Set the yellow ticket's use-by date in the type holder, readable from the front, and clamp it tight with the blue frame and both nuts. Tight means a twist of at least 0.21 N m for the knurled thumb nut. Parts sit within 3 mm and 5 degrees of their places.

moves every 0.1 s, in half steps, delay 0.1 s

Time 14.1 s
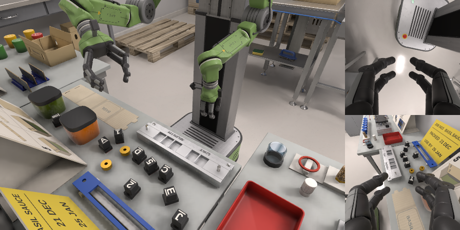C540 R455582389545560434417500444060t518462646i518538646m482538646r482463646e464564494 L539663448510599509548487587030t518523647i518477646m482477646r482523646e585575493

L538584540492486508500
L543580543489488507500
L548576548490488509500
L550570548492490508500
L543554543494492508500
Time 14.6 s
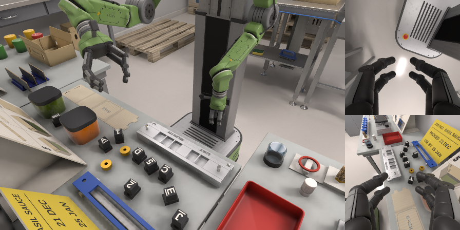C540 R455582389544560434417500444060t518462646i518538646m482538646r482463646e464564495 L550684459503600502538497592030t518523647i518477646m482477646r482523646e592574499

L532536531493494506500
L519520518
L506506507499500502500
hold
hold
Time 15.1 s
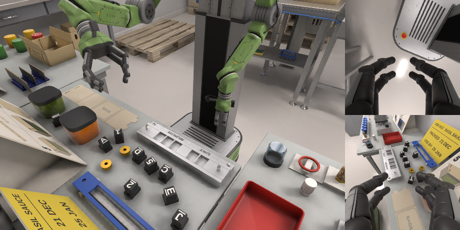C540 R455583388545560434417500444060t518462646i518538646m482538646r482463646e464564494 L554689463500600500536500593030t518523647i518477646m482477646r482523646e595573501

hold
hold
R501498504
R501496504
hold
R503498503
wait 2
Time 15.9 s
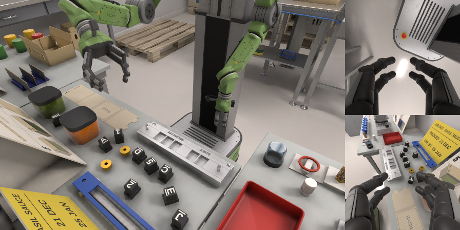C540 R455582389545560434417500444060t518462646i518538646m482538646r482463646e464564495 L554689463500600500536500593030t518523647i518477646m482477646r482523646e595573501

B501503501
B506512502
L502500500 B512526505
B518538507
B522548509
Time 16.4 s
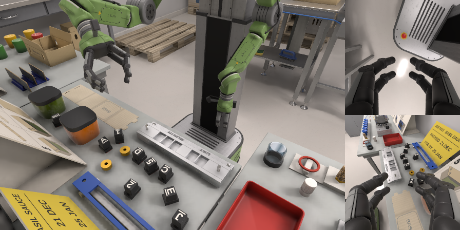C540 R458581383545560434417500444060t518462646i518538646m482538646r482463646e469564484 L558688457500600499535501594030t518523647i518477646m482477646r482523646e599573493

R505504488 B524554510
B525556510
B524553510
B522547509
B518538507
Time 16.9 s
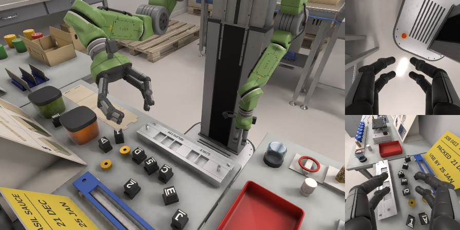C540 R475583352547561436419500441060t518462646i518538646m482538646r482463646e480564459 L571689431500600500532500595030t518523647i518477646m482477646r482523646e610573471

B512527505
B506514503
hold
hold
hold
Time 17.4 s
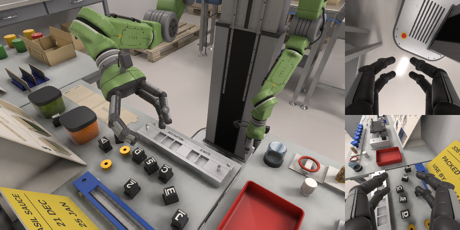C540 R483582339548560437420500439060t518462646i518538646m482538646r482463646e486564446 L578689419500600500530500595030t518523647i518477646m482477646r482523646e616572460

hold
hold
hold
hold
hold
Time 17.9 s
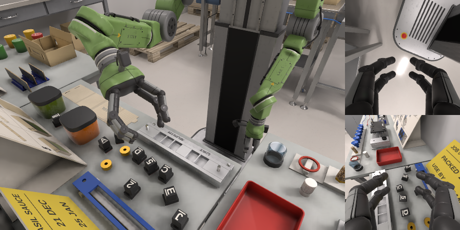C540 R483582339548560437420500439060t518462646i518538646m482538646r482463646e486564445 L578689419500600500530500595030t518523647i518477646m482477646r482523646e616573460

hold
R499514504t500504501i500496501m500496501r500504501
R499534502t500505501r500505501
R499548502t500505500i500495500m500495500
R499554502t500505500i500495500m500495500r500505500
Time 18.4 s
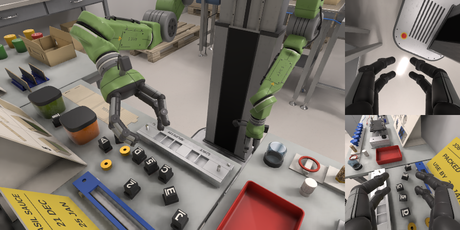C540 R483586339548560437420500439054t518465647i518535647m482535647r482465647e486565446 L578689419500600500530500595030t518523647i518477646m482477646r482523646e616573460

R497552503t500501500i500498500m500498500r500502500
R497544505t500507499i500490498m500490498r500510498
R499534504t500502500i500498500m500498500r500503500
R499528504t500506499i500492499m500492499r500508499
R500514502t500499501i500502501m500502501r500498501
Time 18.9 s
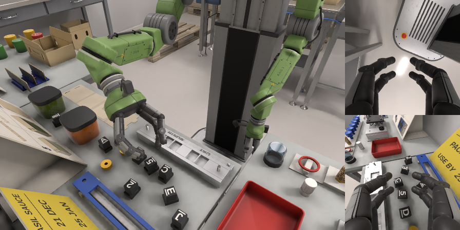C540 R482599339549560437421500439040t518472646i518527646m482527646r482473646e487568447 L578689419500600500530500595030t518523647i518477646m482477646r482523646e616573460

R500504502t500499500
hold
Rr500498500
R500500502t500503500i500497500m500497500r500504500
R500512502t500505500i500495500m500495500
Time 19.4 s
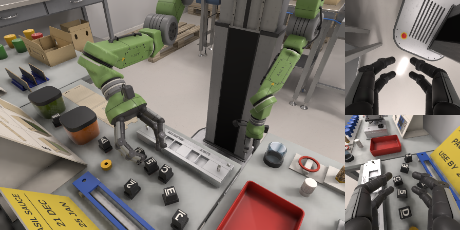C540 R482601339548560437420500439042t518471646i518529647m482529647r482471647e487568448 L578689419500600500530500595030t518523647i518477646m482477646r482523646e616573460

R500526502
R498532500t500505499i500492498m500492498r500508498
R498530500t500501500i500499500m500499500r500501500
R500524500
R500516502
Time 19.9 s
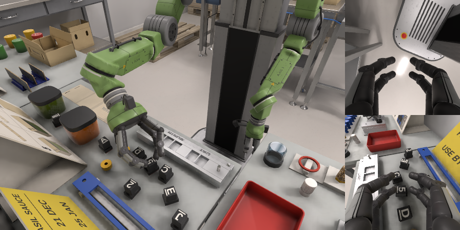C540 R482608339549560437420500439030t518477646i518523646m482523646r482477647e487569447 L578689419500600500530500595030t518523647i518477646m482477646r482523646e616573460

R500510502
hold
hold
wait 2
Rt500502500i500497500m500497500r500503500
Rt500504500i500495500m500495500r500505500
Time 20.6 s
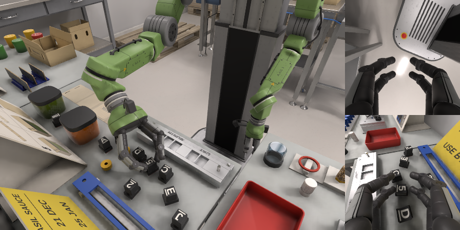C540 R482610339548560437420500439031t518477646i518523647m482523647r482477647e487569447 L578689419500600500530500595030t518523647i518477646m482477646r482523646e616573460

Rt500504500r500505500
Rt500504500i500495500m500495500r500505500
Ri500496499m500496499r500505499
Rt500507498i500489496m500488496r500512496
Rt500512495i500483492m500481492r500519491
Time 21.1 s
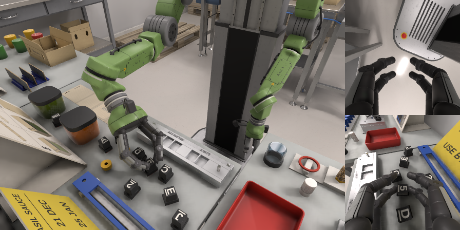C540 R482610339548560437420500439017t518483646i518515646m482518646r482482647e487569447 L578689419500600500530500595030t518523647i518477646m482477646r482523646e616573460

Rt500509496i500486494m500483493r500517493
R500494502t500496502i500507503m500499500r500501500
R501480504m500499501r500500501
R505462503498498500500
R522444505501494504500
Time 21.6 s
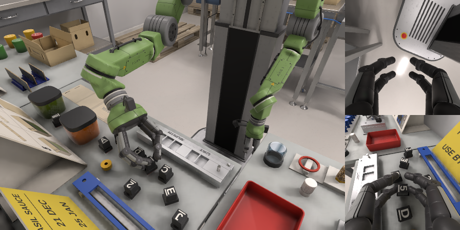C540 R482607339548560436420500439013t518484646i518514645m482519647r482481647e487569447 L578689419500600500530500595030t518523647i518477646m482477646r482523646e616573460

R544436504502490508500i500502501
R563454506501484514500m500497499r500503499
R573476505502478516500
R573492505502478516500m500496499
R563496504501480514500r500504499
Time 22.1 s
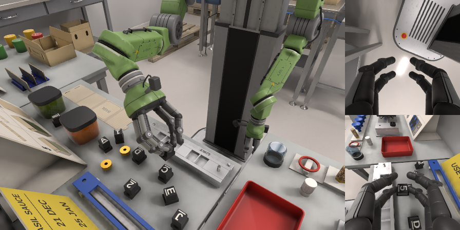C540 R496597340549566444430493429018t518483646i518517647m482519647r482481647e491568447 L578689419500600500530500595030t518523647i518477646m482477646r482523646e616573460

R550498505500484510500m500496499
R536498506500490508500m500496498
R520498506r500505499
R507498503500498500500
Rm500496498r500505498
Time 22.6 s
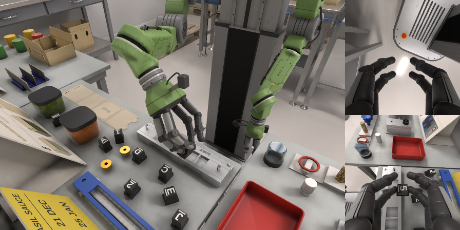C540 R506596341549570449437487423018t518483646i518517647m482518647r482481647e496568446 L578689419500600500530500595030t518523647i518477646m482477646r482523646e616573460

Rr500505498
Rm500495499
Rr500505498
R506502507m500494499r500506498
R514508515500498502500
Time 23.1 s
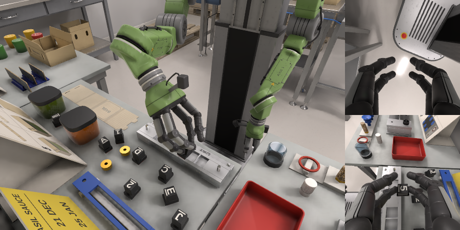C540 R506597341550570449438488423018t518483646i518517647m482519647r482482647e496568446 L578689419500600500530500595030t518523647i518477646m482477646r482523646e616573460

R520512522
R520514522502500501500
R517516519m500493498
R511516512r500506498
R506516507
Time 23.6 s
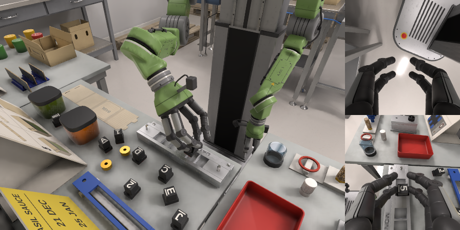C540 R510601346549571450438488422018t518483646i518517647m482518647r482482647e498570450 L578689419500600500530500595030t518523647i518477646m482477646r482523646e616573460

R501512504m500493498r500507498
R500510502
R500506502m500492498
R504504501
R505504503
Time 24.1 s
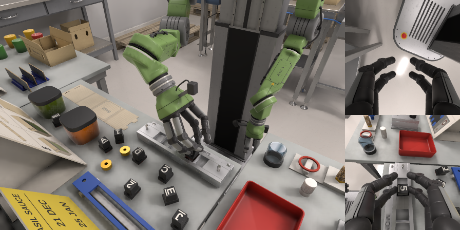C540 R511604346549571450438488422018t518483646i518517647m482518647r482482647e499572451 L578689419500600500530500595030t518523647i518477646m482477646r482523646e616573460

R500506502499498496500m500492497
R495508503501498485500r500507498
R490508502501500477500
R488508501500500473500m500491497
R488506501499500480500r500508498
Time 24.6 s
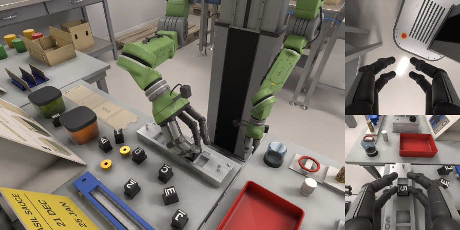C540 R509606346559564451438497422018t518483646i518517647m482518647r482482647e496571450 L578689419500600500530500595030t518523647i518477646m482477646r482523646e616573460

R494502501500500490500
R499498502m500491497
hold
hold
Rt500495500i500505500m500496498r500503497
Rt500492500i500508500m500500498r500499498
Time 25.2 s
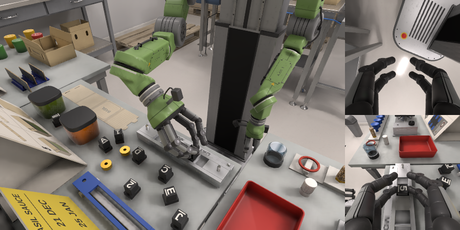C540 R509606346562561451438500422018t518483646i518517647m482518647r482482647e495571450 L578689419500600500530500595030t518523647i518477646m482477646r482523646e616573460

Rm500502498r500498498
Rm500503499r500498499
Rm500504500r500497499
Rm500505501r500496501
Rr500496501
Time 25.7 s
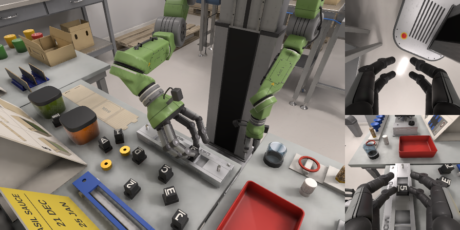C540 R509606346562561451438500422033t518475646i518525647m482520645r482479645e495571450 L578689419500600500530500595030t518523647i518477646m482477646r482523646e616573460

Rm500503501
hold
Rm500501501
hold
R500490502t500496500i500504500m500504500r500495500
R500474502m500504500r500495501
R488462509
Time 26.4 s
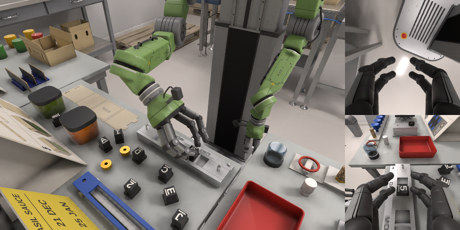C540 R509605346562561451438500422037t518473647i518526647m482526647r482474646e495571450 L578689419500600500530500595030t518523647i518477646m482477646r482523646e616573460

R460458524503502503500
R435464536505504505500
R416474544506506507500
R409484548508506506500
R407490549508506508500e470496513
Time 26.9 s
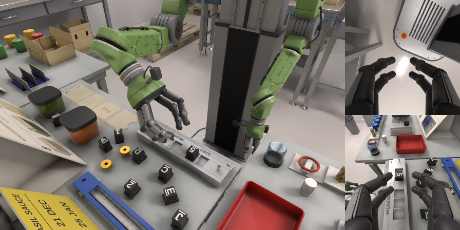C540 R491596355557566451434500425042t518471647i518529647m482529647r482471647e490569453 L578689419500600500530500595030t518523647i518477646m482477646r482523646e616573460

R407494549508504508500e470496511
R407496549508504508500e467492510
R405498549508506508500e465488510
R405500549508506506500e465488508
R405500549508504506500e463488507
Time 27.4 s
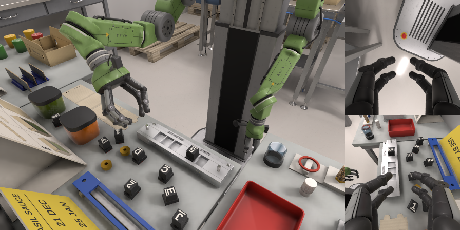C540 R468595366550572452431500428042t518471647i518529647m482529647r482471647e484568455 L578689419500600500530500595030t518523647i518477646m482477646r482523646e616573460

R407498549508504508500
R407498549508506508500
R407496549508506508500
R409498548508506508500
R411498548508506508500
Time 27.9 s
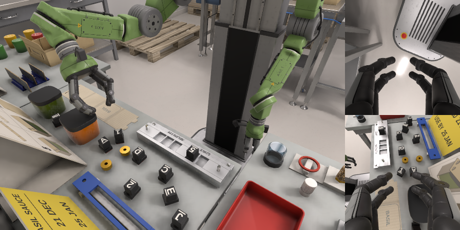C540 R443595379543578455428500431042t518471647i518529647m482529647r482471647e473563457 L578689419500600500530500595030t518523647i518477646m482477646r482523646e616573460

R414500547508506508500
R422500543506506509500
R433502536506504507500
R445512529505504505500
R463520519
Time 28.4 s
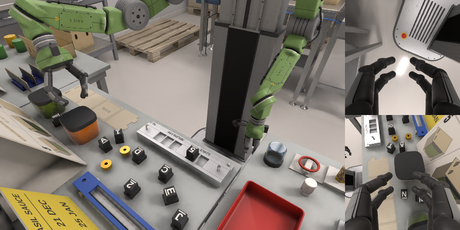C540 R420597390536583458424500435042t518471647i518529647m482529647r482471647e461557458 L578689419500600500530500595030t518523647i518477646m482477646r482523646e616573460

R484526510
R499522502
R502512501
R502502501500500502500
hold
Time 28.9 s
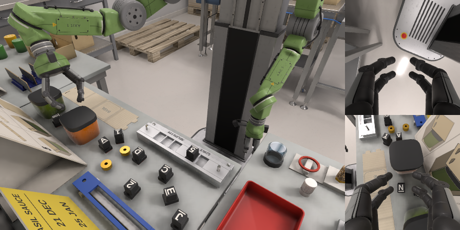C540 R418602391536584458424500435042t518471647i518529647m482529647r482471647e460558459 L578689419500600500530500595030t518523647i518477646m482477646r482523646e616573460

hold
R502498500
hold
R503498497
hold
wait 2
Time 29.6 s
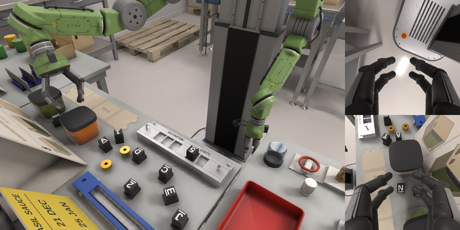C540 R418602391535584458424500435042t518471647i518529647m482529647r482471647e460558459 L578689419500600500530500595030t518523647i518477646m482477646r482523646e616573460

R502512501t500505500i500495500m500495500r500506500
R502526501
R502530501t500505500i500495500m500495500
R502526501i500495499m500495499r500505499
R502522501t500507498i500489497m500489497r500511497
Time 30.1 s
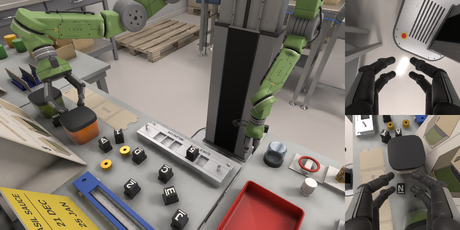C540 R418606391536584458424500435033t518476646i518525647m482524647r482476647e460559459 L578689419500600500530500595030t518523647i518477646m482477646r482523646e616573460

R502516501t500501500i500499500m500499500r500501500
R502508500m500502501r500498501
Rt500497501m500505502r500495501
hold
hold
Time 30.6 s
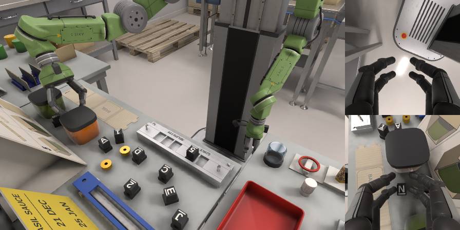C540 R418610391536584458424500435027t518478646i518522646m482522646r482478647e460560459 L578689419500600500530500595030t518523647i518477646m482477646r482523646e616573460

Rt500502500i500497500m500498500r500503500
Rt500505500i500495500m500495500r500505500
hold
Rt500504500i500496500m500495500r500505500
Rt500505499i500492498m500492498r500508498
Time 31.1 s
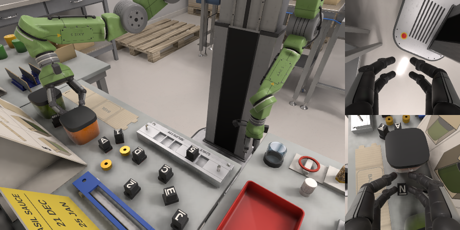C540 R418610391535584458424500435019t518482646i518518647m482518647r482481647e461560459 L578689419500600500530500595030t518523647i518477646m482477646r482523646e616573460

Rt500510496i500485494m500484494r500516494
Rt500512495i500481492m500480491r500520491
Rt500498501i500504502m500499500r500501500
R502496501
R502480501r500501501
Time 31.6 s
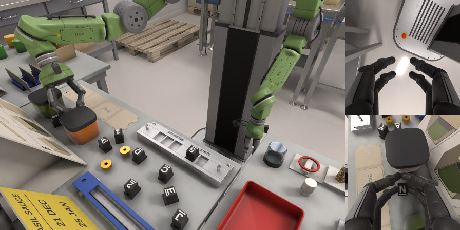C540 R418610391535584458424500435002t518489644i518507644m482517647r482482647e460560459 L578689419500600500530500595030t518523647i518477646m482477646r482523646e616573460

R502462501m500499500r500503500
R502438501e493484497
R504420501i500501500m500498499r500504499e492480494
R515412494500504498500
R529418485500512498500m500497499r500504499
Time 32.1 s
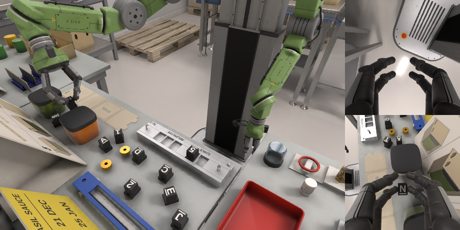C540 R419593390535584458423500436015t518484646i518516647m482518647r482482647e461556458 L578689419500600500530500595030t518523647i518477646m482477646r482523646e616572460

R554442475499530496500
R572470467498548492500m500496499r500504498
R587490459498556490500r500504498
R592496456496556491500
R592498454494556493500m500495499r500504499
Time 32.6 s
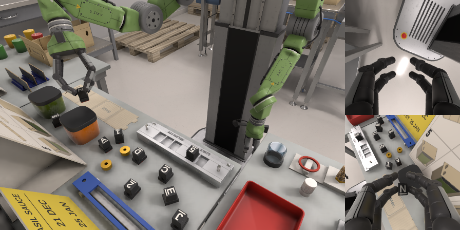C540 R437585381519582445404503472015t518484646i518516647m482518647r482483647e478564463 L578689419500600500530500595030t518523647i518477646m482477646r482523646e616572460

R592500454494556493500r500505499
R592500456494556493500e574538519 Le500498500
R592500456493556496500m500494498r500505498
R590506456493556496500
R586512457491556498500r500505498
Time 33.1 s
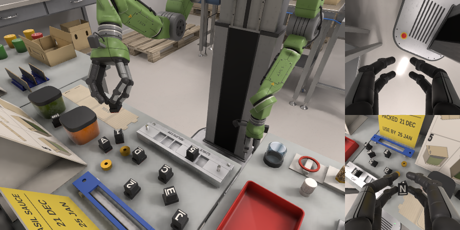C540 R458586370494579438402508519015t518484646i518516647m482518647r482483647e494572467 L578689419500600500530500595030t518523647i518477646m482477646r482523646e616572460

R577522461493550497500m500494498r500506498
R566530466494540499500
R553536473494532499500m500494498
R544536479496526499500m500493498
R533528484498520499500r500507498
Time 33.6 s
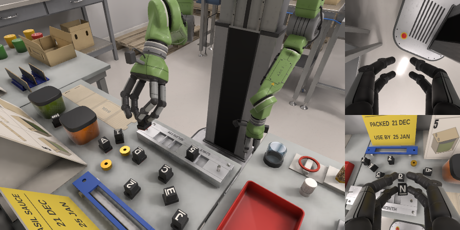C540 R477594360470575441418511556015t518484646i518516647m482517647r482483647e506575467 L578689419500600500530500595030t518523647i518477646m482477646r482523646e616572460

R524520488498516500500
R513512495
hold
Rm500493498
Rr500508498
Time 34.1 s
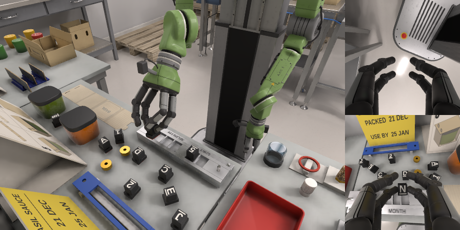C540 R480597358466575443422512562015t518484646i518516647m482517647r482483647e507575466 L578689419500600500530500595030t518523647i518477646m482477646r482523646e615572460

hold
Rm500492497
hold
R499500502r500508497
hold
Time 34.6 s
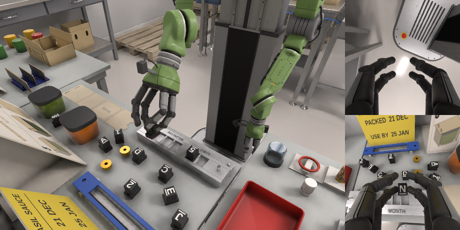C540 R480597358466575443422512562015t518484646i518516647m482517647r482483647e507575466 L578689419500600500530500595030t518523647i518477646m482477646r482523646e615572460

Rr500509497
hold
Rr500509497
R504502507
R510508516502502500500m500491497
R516512523
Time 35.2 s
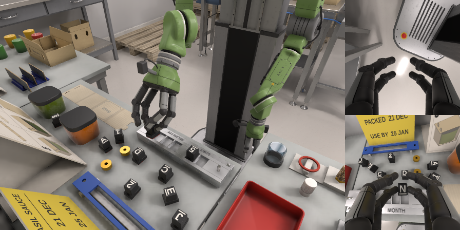C540 R481597359466575443422512562015t518484646i518516647m482517647r482483647e507576467 L578689419500600500530500595030t518523647i518477646m482477646r482523646e615572460

R518512525502502500500r500509496
R515516521
R509516512502500501500r500510496
R503518505
R500514502
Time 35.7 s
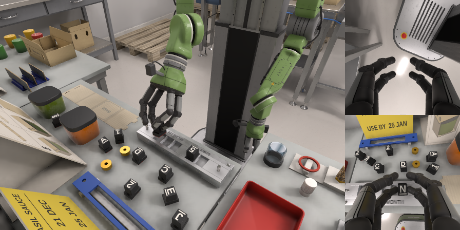C540 R484602364465576445423510563015t518484646i518516647m482517647r482483646e509577472 L578689419500600500530500595030t518523647i518477646m482477646r482523646e615572460

R499510502m500490497
R499506504
R499504506r500510497
R499504506
R500506502504500499500
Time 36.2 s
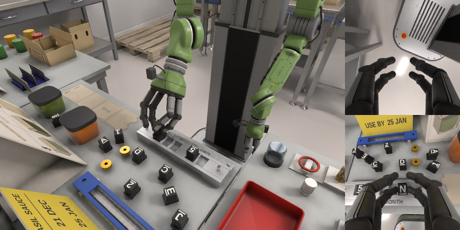C540 R484604364465576445423510563015t518484646i518516647m482517647r482483646e509577472 L578689419500600500530500595030t518523647i518477646m482477646r482523646e615572460

R501508496514500499500
R500510490523500501500m500490497
R499512486527500500500r500511496
R499508488520500499500
R501502496510500500500r500512496
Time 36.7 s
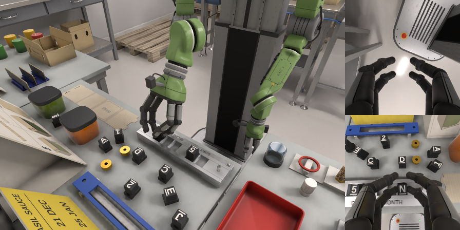C540 R484607362465584458423500564015t518484646i518516647m482516647r482483647e508575464 L578689419500600500530500595030t518523647i518477646m482477646r482523646e615572460

hold
hold
hold
Rt500494500i500506500m500496497r500506497
Rt500492500i500508500m500500497r500502497
